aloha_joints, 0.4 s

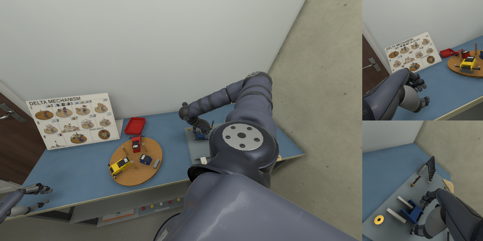R joints 77 88 -113 113 63 -92 166, 267 -532 65, 0 0 -100, -69 -72 0, 54, tips 15 12 124, 24 81 126, 6 81 126, -10 40 66, -21 39 60. L joints 35 30 -30 73 90 -56 -39, 612 143 101, -1 -47 -88, -68 65 -34, 20, tips 15 -30 124, 21 -64 126, 4 -64 125, -12 -65 122, -27 -67 110. Torso joints 800. Base. Head -55 46. Camera 96 -67 663, 40 -57 -72, -82 -57 0
[0.618, 0.532, -0.531, 1.279, 1.566, -0.980, -0.676, 0.21, 0.015, -0.030, 0.124, 0.021, -0.064, 0.126, 0.004, -0.064, 0.125, -0.012, -0.065, 0.122, -0.027, -0.067, 0.110, 1.337, 1.540, -1.980, 1.965, 1.105, -1.610, 2.897, 0.57, 0.015, 0.012, 0.124, 0.024, 0.081, 0.126, 0.006, 0.081, 0.126, -0.010, 0.040, 0.066, -0.021, 0.039, 0.060, 0.800, 0.000, 0.000, 0.000, -0.968, 0.798]

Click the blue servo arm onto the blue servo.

[0.617, 0.533, -0.531, 1.281, 1.566, -0.980, -0.675, 0.20, 0.015, -0.030, 0.124, 0.021, -0.064, 0.126, 0.004, -0.064, 0.125, -0.012, -0.065, 0.122, -0.027, -0.068, 0.110, 1.311, 1.513, -1.979, 1.868, 1.205, -1.577, 2.981, 0.56, 0.015, 0.011, 0.124, 0.024, 0.082, 0.126, 0.006, 0.081, 0.126, -0.010, 0.040, 0.066, -0.021, 0.039, 0.060, 0.800, 0.000, 0.000, 0.000, -0.967, 0.798]
